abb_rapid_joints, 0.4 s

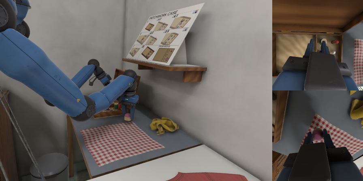R joints -30 37 75 3 -105 -8, 577 88 62, 7 11 -99, 63 -78 -4, 38. L joints 26 19 109 19 -98 -27, 590 381 124, 56 -9 -82, -16 -99 0, 27. Torso joints 585. Base. Camera 185 -682 420, 47 85 -24, 88 -47 6
T_ROB_R: MoveAbsJ [-30.1,36.8,74.9,3.4,-105.0,-7.6], vmax, fine, tool0;
T_ROB_R: g_MoveTo 38.3;
T_ROB_L: MoveAbsJ [25.8,19.3,109.1,19.4,-98.3,-27.0], vmax, fine, tool0;
T_ROB_L: g_MoveTo 27.3;
Set_torso [584.8];
Set_base [0.0,0.0,0.0];

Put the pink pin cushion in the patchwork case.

T_ROB_R: MoveAbsJ [-39.6,39.7,71.5,2.6,-103.2,-6.0], vmax, fine, tool0;
T_ROB_R: g_MoveTo 0.3;
